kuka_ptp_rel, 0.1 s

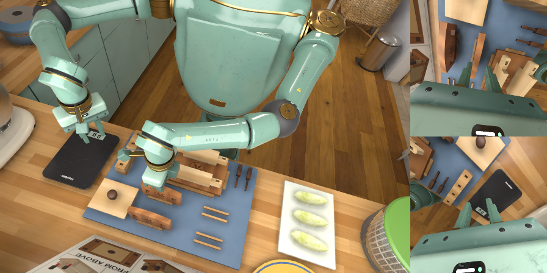R joints 83 56 -76 105 125 -118 34, 452 -290 188, 0 0 -100, 81 -59 0, 34. L joints 80 -7 -79 58 109 -113 10, 498 -68 127, 1 0 -100, -100 0 -1, 30. Torso joints 429. Base. Camera 755 74 758, -58 -9 -81, -28 96 9

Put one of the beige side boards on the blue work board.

L: PTP_REL {A1 0.17, A2 2.86, A3 -0.57, A4 5.76, A5 1.50, A6 -0.88, A7 3.39}
